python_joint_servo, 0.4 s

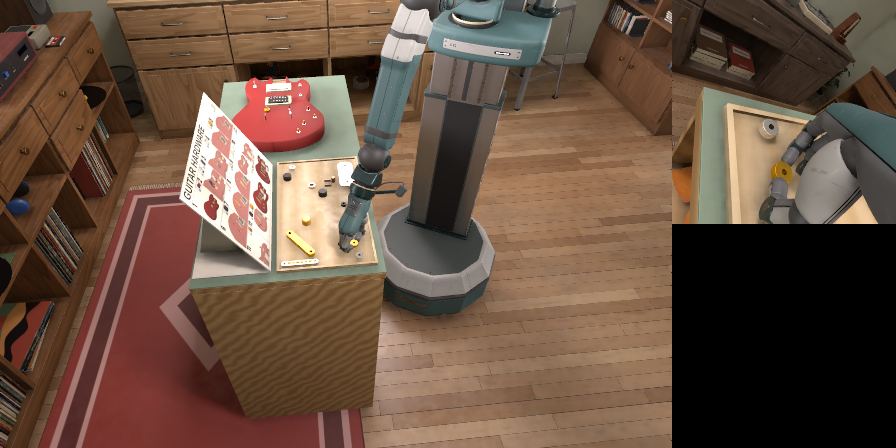R joints 11 75 81 -13 0, 680 -107 862, 0 0 -100, 98 -19 0, 8, tips 17 30 106, 18 62 108, 7 43 74. Torso joints 844. Base. Camera 1381 177 1728, -63 -30 -72, -41 91 -2
arm.servo_j([0.195, 1.309, 1.416, -0.232, -0.001])
arm.gripper.move(0.008)
arm.move_thumb(0.017, 0.030, 0.106)
arm.move_index(0.018, 0.062, 0.108)
arm.move_middle(0.007, 0.043, 0.074)
torso.move(0.844)
base.move(0.000, 0.000, 0.000)

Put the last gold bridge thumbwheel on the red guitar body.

arm.servo_j([0.195, 1.310, 1.415, -0.231, -0.001])
arm.gripper.move(0.003)
arm.move_thumb(0.018, 0.033, 0.105)
arm.move_index(0.019, 0.057, 0.106)
arm.move_middle(0.007, 0.043, 0.069)
